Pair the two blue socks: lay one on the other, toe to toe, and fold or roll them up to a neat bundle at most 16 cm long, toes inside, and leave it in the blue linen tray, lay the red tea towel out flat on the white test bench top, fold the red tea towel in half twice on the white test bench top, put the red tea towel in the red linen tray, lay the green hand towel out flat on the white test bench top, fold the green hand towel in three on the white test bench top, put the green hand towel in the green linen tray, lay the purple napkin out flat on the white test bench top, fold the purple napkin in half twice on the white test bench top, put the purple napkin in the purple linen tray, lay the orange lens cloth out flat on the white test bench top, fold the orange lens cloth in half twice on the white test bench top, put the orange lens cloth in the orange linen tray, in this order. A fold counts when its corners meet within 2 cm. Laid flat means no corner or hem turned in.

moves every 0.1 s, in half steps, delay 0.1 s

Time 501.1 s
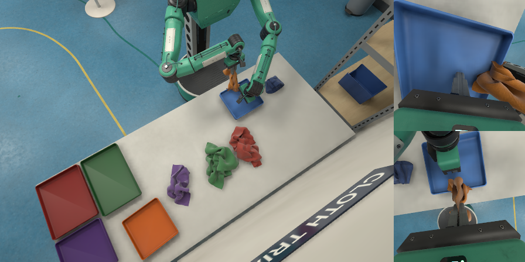C569 R548763446507599489415500447002e459730426 L564797424481594528450466580000e601733497

hold
hold
hold
hold
hold
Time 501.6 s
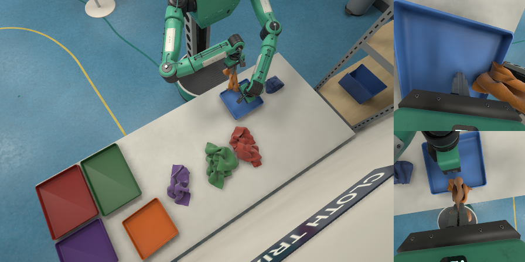C569 R548764446507599489415500447002e459730426 L564797424481594528450466580000e601733497

hold
hold
hold
hold
hold
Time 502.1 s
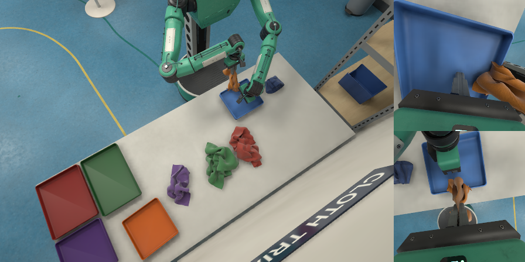C569 R548763446507599489415500447002e459730426 L564797424481594528450466580000e601733497

hold
hold
hold
hold
hold
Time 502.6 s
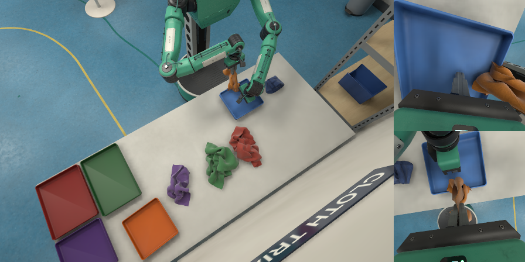C569 R548763446507599489415500447002e459730426 L564797424481594528450466580000e601733497

hold
hold
hold
hold
hold
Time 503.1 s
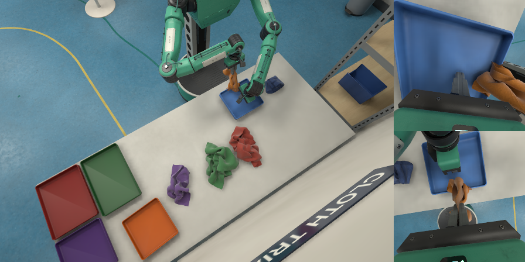C569 R548763446507599489415500447002e459730426 L564797424481594528450466580000e601733497

hold
hold
hold
hold
hold
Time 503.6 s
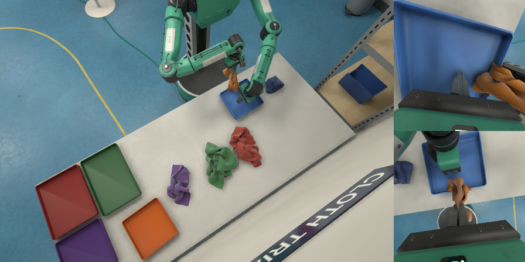C569 R548763446507599489415500447002e459730426 L564797424481594528450466580000e601733497

hold
hold
hold
hold
hold
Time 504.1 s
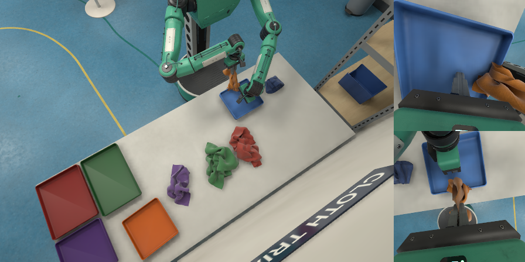C569 R548763446507599489415500447002e459730426 L564797424481594528450466580000e601733497

hold
hold
hold
hold
R502478500
